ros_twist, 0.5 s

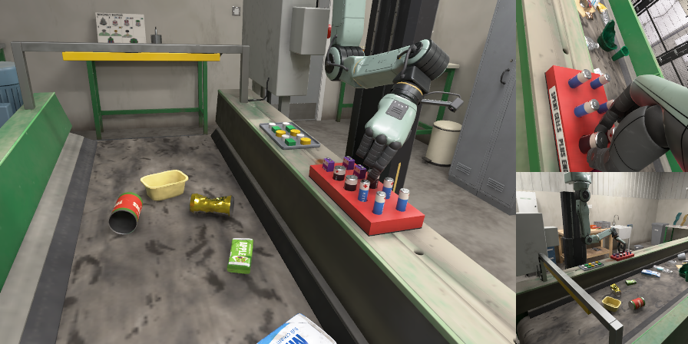R 200 424 263, 16 -21 -97, 75 66 -2, 10, tips 19 35 148, 23 74 151, 8 54 76, -14 52 68. Base. Camera 681 1051 590, -30 -86 -41, -95 30 5

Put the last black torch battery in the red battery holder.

twist: {linear: {x: 0.001, y: 0.001, z: -0.013}, angular: {x: 0.00, y: 0.00, z: 0.00}}
gripper: {position: 0.000}
thumb: {thumb_x: 0.000, thumb_y: 0.000, thumb_z: 0.000}
index: {index_x: 0.000, index_y: 0.000, index_z: 0.000}
middle: {middle_x: 0.000, middle_y: 0.000, middle_z: 0.000}
ring: {ring_x: 0.000, ring_y: 0.000, ring_z: 0.000}
cmd_vel: {linear: {x: 0.000, y: 0.000}, angular: {z: 0.000}}
